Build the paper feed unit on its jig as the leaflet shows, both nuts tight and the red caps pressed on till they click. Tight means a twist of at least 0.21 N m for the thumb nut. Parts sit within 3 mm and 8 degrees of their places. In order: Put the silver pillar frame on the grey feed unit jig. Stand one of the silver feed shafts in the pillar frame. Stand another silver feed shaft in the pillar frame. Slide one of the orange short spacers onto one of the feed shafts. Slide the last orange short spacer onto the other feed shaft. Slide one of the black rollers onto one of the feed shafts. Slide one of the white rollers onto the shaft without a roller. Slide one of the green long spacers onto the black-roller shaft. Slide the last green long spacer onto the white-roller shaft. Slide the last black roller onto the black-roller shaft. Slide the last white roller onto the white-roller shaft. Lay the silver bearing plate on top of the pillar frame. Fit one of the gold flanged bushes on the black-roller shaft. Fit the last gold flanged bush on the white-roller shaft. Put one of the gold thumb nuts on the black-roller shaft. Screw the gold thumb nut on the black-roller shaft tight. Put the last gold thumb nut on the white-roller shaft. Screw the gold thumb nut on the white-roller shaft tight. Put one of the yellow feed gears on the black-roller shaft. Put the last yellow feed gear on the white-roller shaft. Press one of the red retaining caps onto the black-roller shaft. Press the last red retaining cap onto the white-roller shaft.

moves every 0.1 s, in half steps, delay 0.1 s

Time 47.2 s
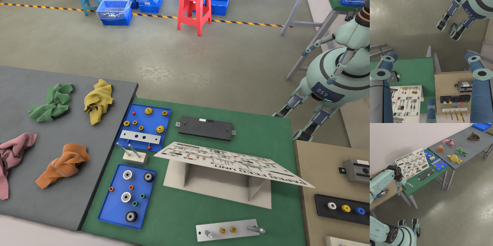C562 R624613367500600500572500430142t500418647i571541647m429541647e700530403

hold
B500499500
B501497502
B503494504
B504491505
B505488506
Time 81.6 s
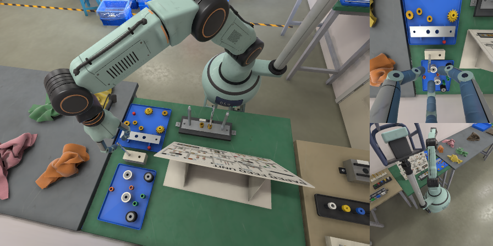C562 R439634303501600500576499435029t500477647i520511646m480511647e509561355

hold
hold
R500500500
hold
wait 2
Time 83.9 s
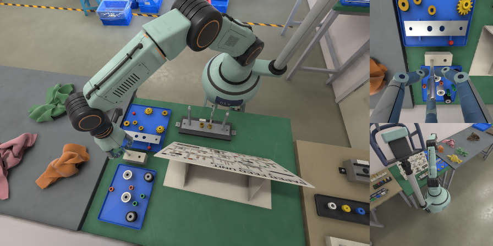C562 R438652303500600500576500435013t500486647i513508646m487507647e506566352

Rt500505500i496498500m505498500
Rt500505500i496497500m505497500
Rt500502499i497498498m504497498
Rt500506496i491495494m509494494
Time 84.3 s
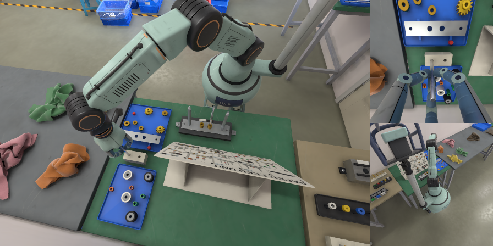C562 R438652303500600500576500435006t500491647i511506647m491506648e506566352

Rt500510493i486492491m514492490
hold
hold
hold
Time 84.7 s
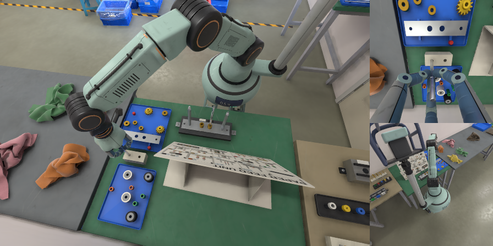C562 R438652303500600500576500435003t500491646i510506646m492504646e506566352

R500478500
R499456502
R502446501
R507448505
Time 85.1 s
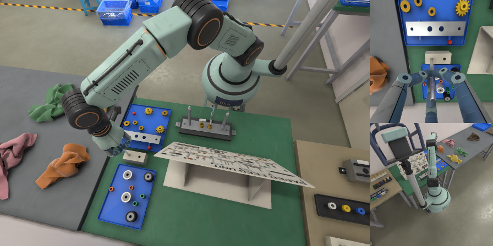C562 R438648303500600499576500435003t500491646i510506646m492504646e506564353

R520460517
R535474530
R560476540
R581474545
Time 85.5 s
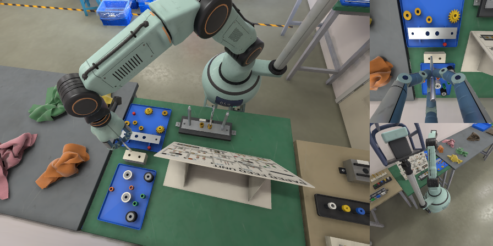C562 R442639306500600499576500435003t500491646i510506646m492504646e511558356

R591474548
R591476545
R592476536
R596474527
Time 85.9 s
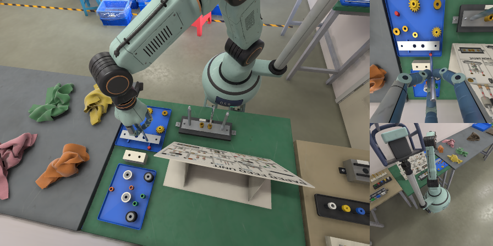C562 R461634316499600499576500435003t500491646i510506646m492504646e528544365

R597476526
R593480528
R594488530
R597496533i487492492m513495492
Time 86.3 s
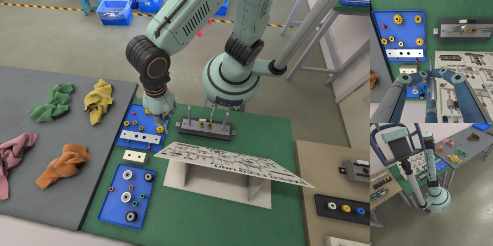C562 R482629322499600499576500435003t500491646i510506646m492504646e544535375

R593504542
R584514551
R569524552
R552526545
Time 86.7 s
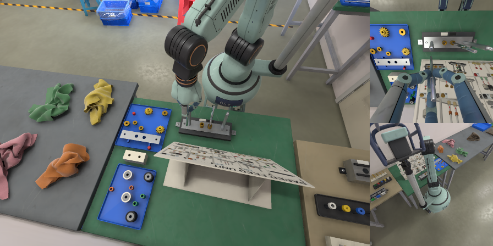C562 R500629330499600499576500435003t500492646i510506646m492505646e558531388

R533520529
R519512518
R507508510
hold
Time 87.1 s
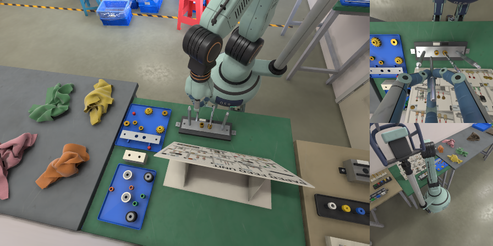C562 R510635339500600499576500435003t500492646i510506646m492505646e563530394

hold
R500500500
hold
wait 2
R510512497501500498500
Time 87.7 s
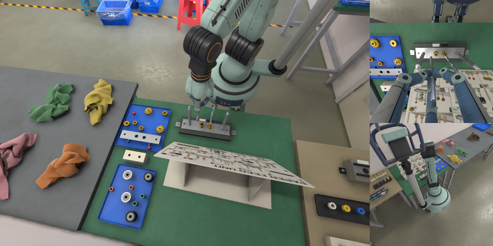C562 R510635339500600500576500435003t500492646i510506646m492505646e563530394

R520526497
R521534498500500497500
R518536498
R508532499
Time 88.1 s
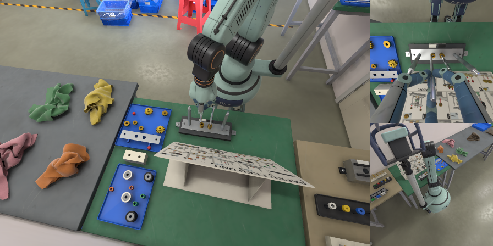C562 R514641339502600500576499435003t500492646i510506646m492505646e562530393

R503526500
R499522502
R499522502
R500514500i487491491
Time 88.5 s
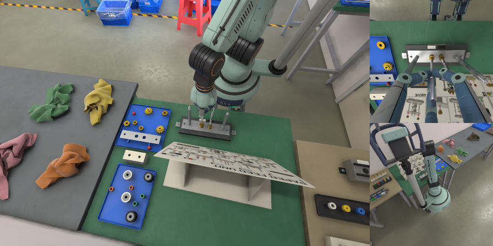C562 R514647339502600500576498435003t500492646i510506646m492505646e559530390

R500504500
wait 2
Rt500507497i490494494m510496495
R500498500t500502499i497498498m503499498
R502498501t500499500i501500500m499501500
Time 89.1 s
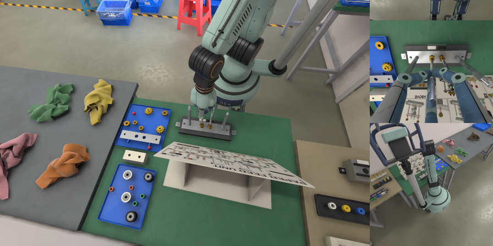C562 R514648339502600500576498435004t500491646i510505646m492505646e559531389

Rt500497500i503501500m497502500
Rt500495500i504502500m496502500
Rt500490500i508505500m492505500
Rt500492500i505503500m493504500
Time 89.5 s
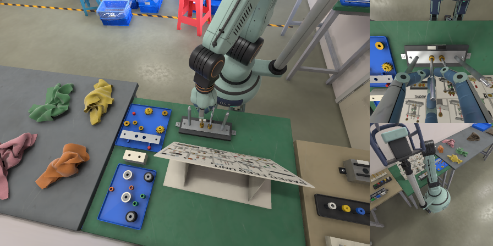C562 R515648339502600500576498435011t500487646i513507646m489507646e559531389

hold
R500496500m498501500
R499478502
R499456502
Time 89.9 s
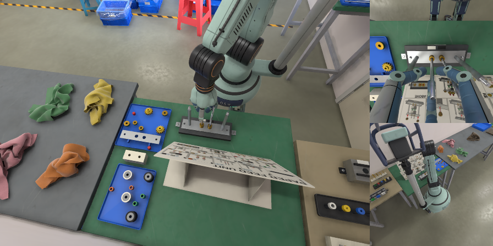C562 R515647339502600500576498435024t500480646i517510646m483510646e559531390

R502436504
R500428503501498498500
R493436490501494498500
R485446472500490500500
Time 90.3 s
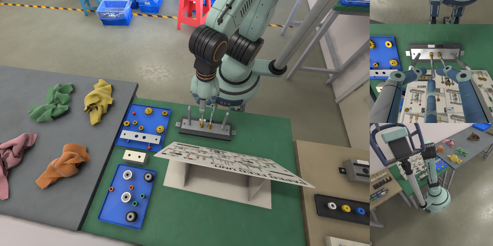C562 R515633339502600500577498436024t500480646i518510646m483510646e564530396

R478452448500484500500
R474450427500478500500
R470452415500472500500
R471454410500468500500
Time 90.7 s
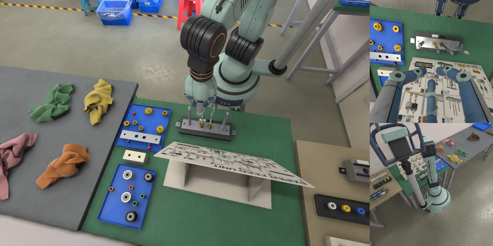C562 R509622327502600500585498447024t500480646i518510646m483510646e561530392

R473456407499466502500
R473458404499466502500
R474464405497466500500
R478470408497466500500
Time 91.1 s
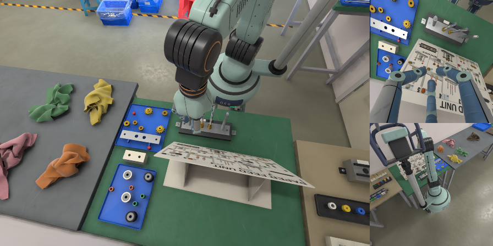C562 R503612307501600501595499470024t500480646i518510646m483510646e551533379

R477472405499466502500
R476476399499466502500
R479488396497466500500
R480504397497468500500
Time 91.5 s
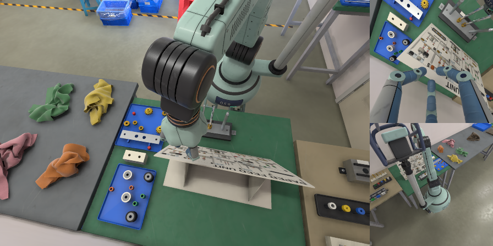C562 R498606285500600501600500496024t500480646i518510646m483510646e542540363

R481524410499472502500
R480540424500476500500
R484544447498482499500
R488540469497490500500
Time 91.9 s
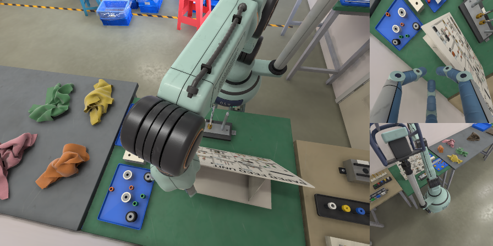C562 R494612267500600501599499516024t500480646i518510646m483510646e534554346

R494522488
R498508496499498502500
hold
hold
